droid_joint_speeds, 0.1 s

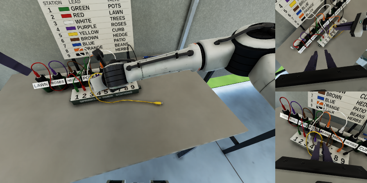R joints 94 2 -106 95 46 -57 80, 529 155 111, 61 38 -70, 53 -85 0, 11. L joints 111 80 -82 112 102 -95 8, 428 367 270, 31 -15 -94, -43 -90 0, 32. Torso joints 328. Base. Head 0 50. Camera 147 0 492, 64 0 -76, 0 -100 0

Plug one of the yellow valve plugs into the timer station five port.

[-0.17, -0.18, -0.11, -0.42, -0.07, 0.22, -0.08, 1.00, -0.01, 0.00, 0.00, -0.01, 0.00, 0.01, -0.01, 0.75, 0.001, 0.000, 0.000, 0.00, 0.00, 0.00]
